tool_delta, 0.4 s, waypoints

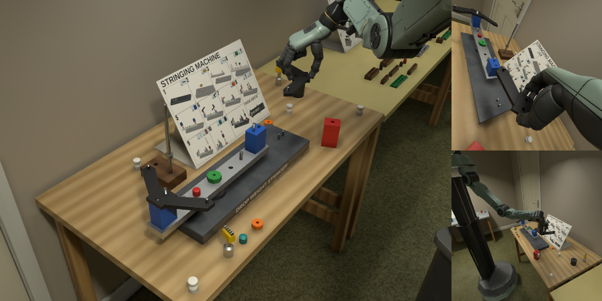R 240 641 1281, 0 100 0, -100 0 -1, 48, tips 19 23 149, 31 90 150, 8 90 150, -13 52 67. Base. Camera 895, 0 59 81, 100 -1 0

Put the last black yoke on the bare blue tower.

R592580519499500444486t503531492i499484497m500484495r500500500 B500500500
